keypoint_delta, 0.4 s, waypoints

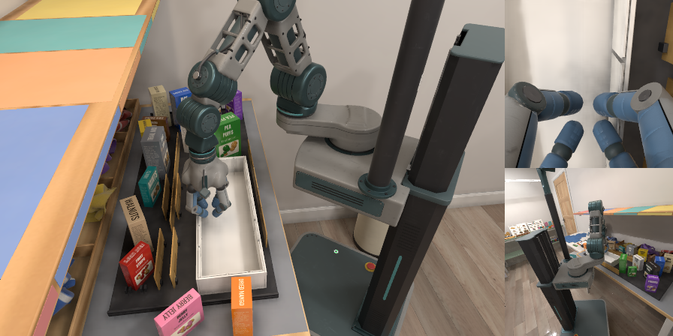R -114 635 649, 1 100 0, -79 0 62, 22, tips 0 -21 157, 19 0 156, 0 19 157, -21 0 157. Base. Camera 704, -1 62 79, 100 1 0

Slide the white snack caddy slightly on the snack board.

R480501498503499496496499502t500500500i504500502m500503501r499500500 B500500500
